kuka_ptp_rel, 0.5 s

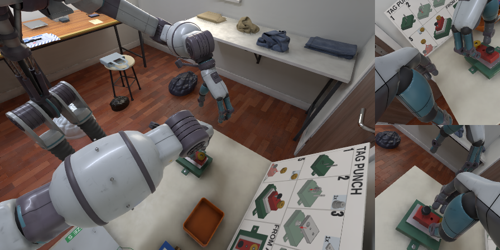R joints 75 32 -74 97 80 -58 -24, 644 53 80, 0 0 -100, 15 99 0, 33, tips 22 31 153, 33 84 154, 9 85 154. L joints 42 52 -33 119 47 -71 22, 629 233 120, 0 0 -100, -92 39 0, 97, tips 21 0 153, 30 -117 154, 6 -117 154. Torso joints 537. Base. Camera 750 -295 607, -26 62 -74, 91 42 3

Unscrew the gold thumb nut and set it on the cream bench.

R: PTP_REL {A1 1.06, A2 -1.81, A3 0.26, A4 -5.05, A5 0.46, A6 0.64, A7 -0.20}
R: GRIP(32.5)
R: SET_thumb({thumb_x -1.1, thumb_y 0.8, thumb_z 0.6})
R: SET_middle({middle_x 0.0, middle_y -0.1, middle_z 1.0})
L: PTP_REL {A1 0.15, A2 -0.14, A3 -0.07, A4 -0.23, A5 0.03, A6 -0.04, A7 -0.12}
L: GRIP(97.1)
